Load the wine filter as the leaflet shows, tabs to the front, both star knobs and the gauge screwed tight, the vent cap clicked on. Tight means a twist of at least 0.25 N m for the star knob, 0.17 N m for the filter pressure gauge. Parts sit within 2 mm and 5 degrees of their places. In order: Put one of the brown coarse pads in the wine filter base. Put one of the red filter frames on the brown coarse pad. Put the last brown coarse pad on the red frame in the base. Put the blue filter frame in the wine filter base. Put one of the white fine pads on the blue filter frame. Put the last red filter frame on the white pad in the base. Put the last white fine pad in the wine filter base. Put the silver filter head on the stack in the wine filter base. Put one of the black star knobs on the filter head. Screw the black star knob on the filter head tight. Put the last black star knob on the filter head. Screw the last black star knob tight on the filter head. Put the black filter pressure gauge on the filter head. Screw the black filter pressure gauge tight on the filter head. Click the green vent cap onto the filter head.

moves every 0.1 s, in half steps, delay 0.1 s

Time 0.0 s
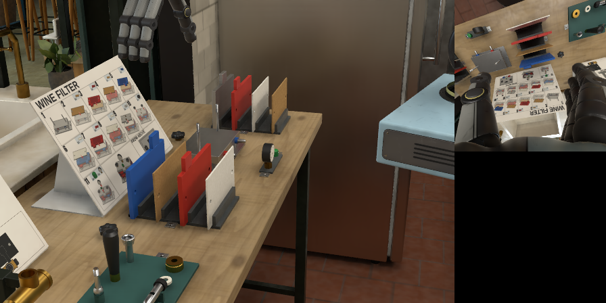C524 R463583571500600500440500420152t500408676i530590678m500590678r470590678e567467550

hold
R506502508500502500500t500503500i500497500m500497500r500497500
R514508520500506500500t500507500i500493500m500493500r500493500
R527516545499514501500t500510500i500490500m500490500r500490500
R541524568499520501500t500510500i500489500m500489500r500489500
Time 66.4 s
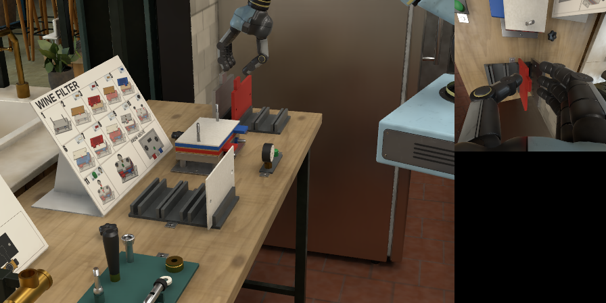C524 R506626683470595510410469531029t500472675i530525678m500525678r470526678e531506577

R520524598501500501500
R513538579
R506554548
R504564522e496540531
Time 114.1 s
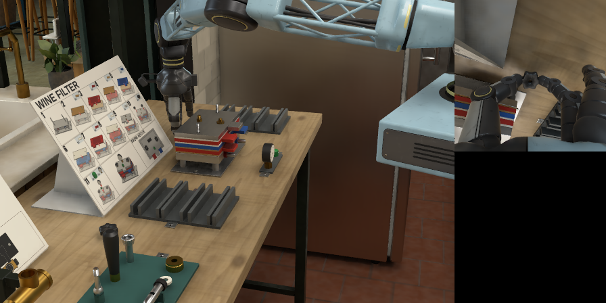C524 R460664669500600500500500600028t500473675i530603672m500525677r470605672e503558568

R510408501499420499500e511438494
R520412499500416500500r500496502e514428494
R530420500499416499500i500497501r500498501e518428495
R538428502499418499500e521430497
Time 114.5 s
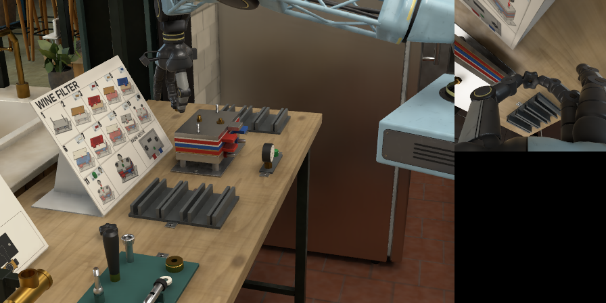C524 R462646670500600500447499585028t500473675i530596676m500525677r470599675e506544567

R544436502499420499500r500498500e521434497
R547444496499422499500e522434493
R548450492499422499500e523436489
R550466480499420499500r500498501e523436483
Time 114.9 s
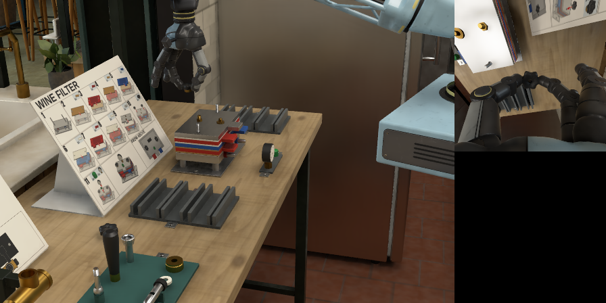C524 R471634669500600500410500543028t500473675i530594676m500525677r470596675e511530565

R552484466499420499500e523436475
R553502453500420497500e522438469
R552512447501420499500e522440469
R549518448500418500500e525444474
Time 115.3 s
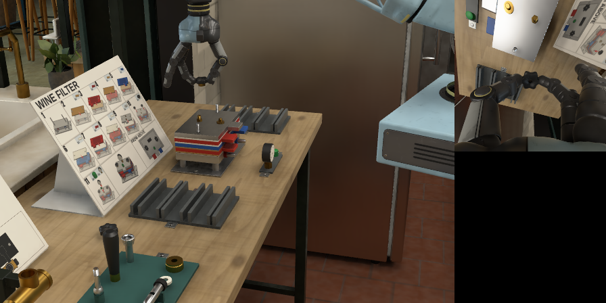C524 R482631662500600500401500488028t500473675i530594676m500525677r470595676e516517560

R541524454499418499500
R529528464500422497500
R514526481500448497500
R507518493
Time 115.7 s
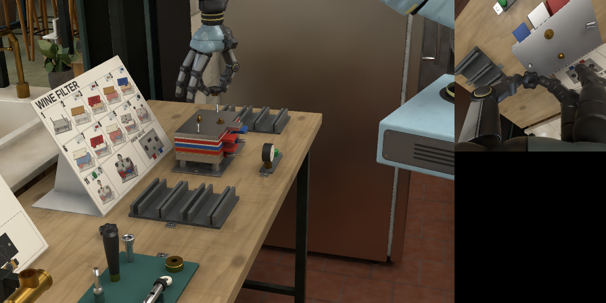C524 R489636654500600500422500437028t500473675i530594676m500525677r470595676e520509559

R501510499
hold
R500500500500500500500
hold
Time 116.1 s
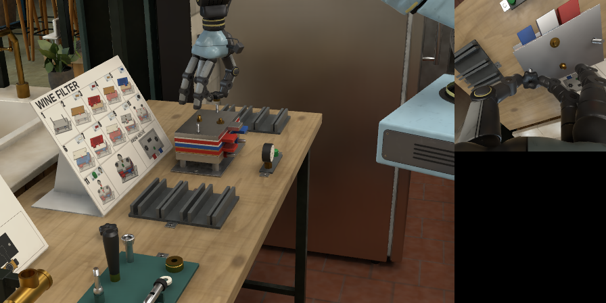C524 R490638653500600500425500434028t500473675i530594676m500525677r470595676e520509559

hold
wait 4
R499502499500498500500
R499506499500496500500
R499512499500494500500e494506500
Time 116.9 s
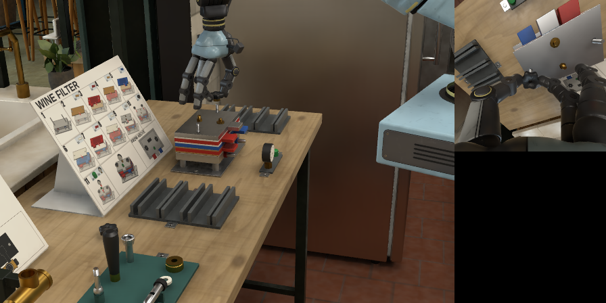C524 R489639653500600500425500433028t500473675i530594676m500525677r470595676e520510559

R500516500e495508503
R500516500e495508503
R500516500e496508504
R499518499499498501500e496508504
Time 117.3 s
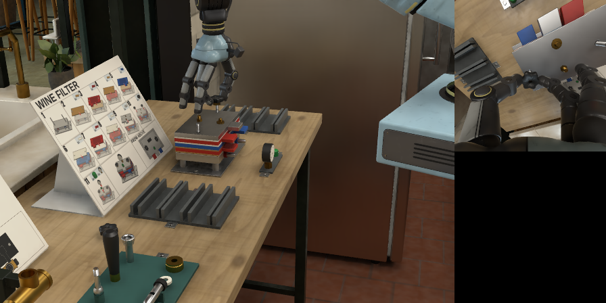C524 R489642653501600500427500432028t500473675i530594676m500525677r470595676e519511560

R499520499
R500518500
R499516499
hold
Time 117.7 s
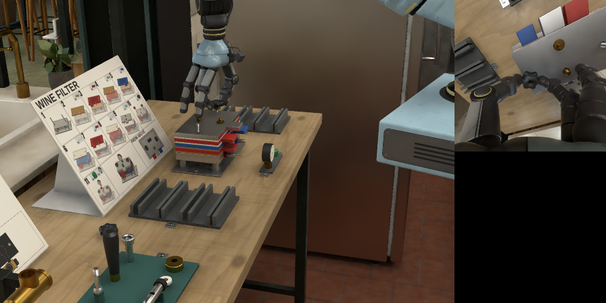C524 R489645653500600500428500431028t500473675i530594676m500525677r470595676e518513561

hold
hold
R497500500501530501500
R497498500501562501500e482518478
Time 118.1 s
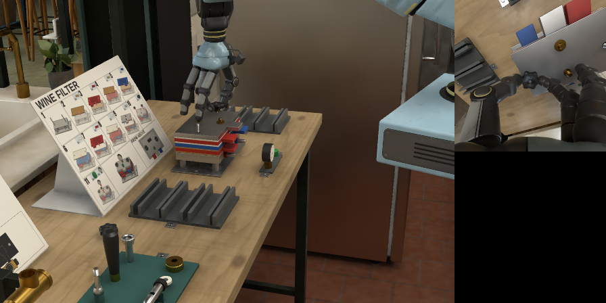C524 R490646653500600499427499432028t500473675i530594676m500524677r470595676e518513561

R499498501501584499500e470534468
R499498501501590499500e464542465
R499498501500594500500
R499498501500594500500e473536476
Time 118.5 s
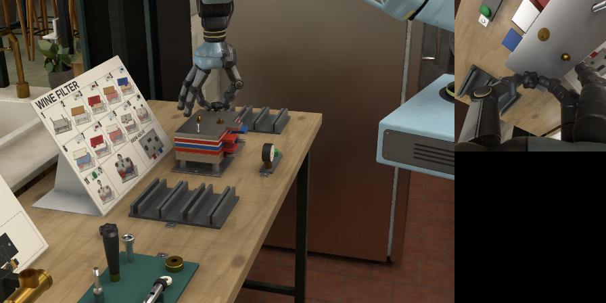C524 R489646653499600500401499484028t500473675i530594676m500524677r470595676e512520555

R499498501500594500500
R500498503501594499500e477536477
R500498503500594500500
R500498503500592500500e481534483
